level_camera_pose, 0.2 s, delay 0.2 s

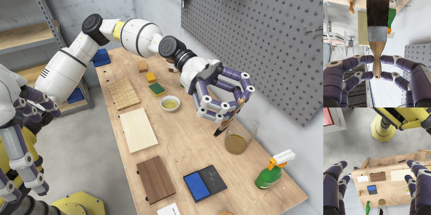R -349 398 266, 0 100 0, -24 0 97, 202, tips 29 -117 235, 29 116 235, -29 116 235, -29 -116 235. L 209 446 399, 57 21 -79, 81 1 59, 16, tips 30 21 209, 29 -21 209, -29 -24 209, -29 24 209. Camera 788, -5 72 69, 100 7 0
R413599317500600500476500597202t500500500i500500500m500500500r500500500 L552611350557521421581501559016t500500500i500500500m500500500r500500500

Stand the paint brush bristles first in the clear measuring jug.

R413599316 L563610354572512432569500573001t500493496i500511494m500512495r500487494
